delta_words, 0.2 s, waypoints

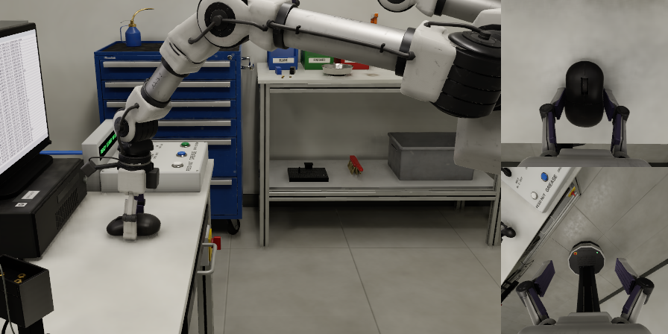R 63 116 1408, 0 100 0, 71 0 71, 96. L -243 493 1081, -8 100 0, 3 1 100, 60. Camera 625, 0 32 95, 100 0 0

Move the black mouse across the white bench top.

R right 0 L up 3 tipaway 0 close 10
